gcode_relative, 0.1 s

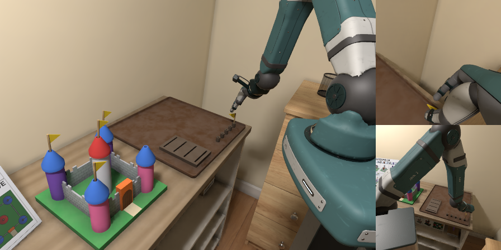R 182 -490 101, 39 -13 -91, -31 -95 1, 11, tips 15 28 125, 16 65 126, 6 44 74. Base. Camera 402 454 557, -4 -86 -51, -100 -1 9

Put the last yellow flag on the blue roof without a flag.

G4 P0
